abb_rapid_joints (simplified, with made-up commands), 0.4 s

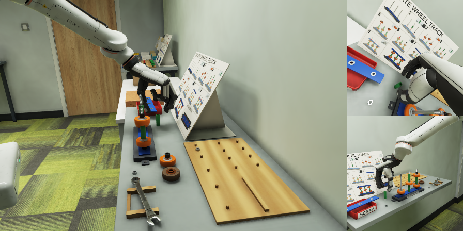R joints -12 15 108 -53 34 57, 687 74 877, 3 -3 -100, 94 -34 4, 52, tips 21 30 177, 34 103 178, 9 104 178, -14 57 94, -30 56 85. Torso joints 406. Base. Camera 313 -785 1192, 43 83 -35, 88 -47 -2
MoveAbsJ [-12.2,15.5,107.8,-52.8,34.3,56.7], v10, fine, tool0;
g_MoveTo 52.1;
Set_thumb [21.3,30.0,176.6];
Set_index [33.7,103.1,177.9];
Set_middle [9.3,103.6,178.1];
Set_ring [-14.1,57.5,93.8];
Set_little [-29.9,55.6,84.6];
Set_torso [405.8];
Set_base [0.0,0.0,0.0];

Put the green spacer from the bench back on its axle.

MoveAbsJ [-12.2,15.7,108.5,-53.9,33.3,58.4], v20, fine, tool0;
g_MoveTo 52.2;
Set_thumb [21.4,30.0,176.6];
Set_index [33.6,102.7,177.8];
Set_ring [-14.1,57.5,92.9];
Set_little [-29.5,55.6,84.7];
Set_base [0.0,-0.1,0.0];
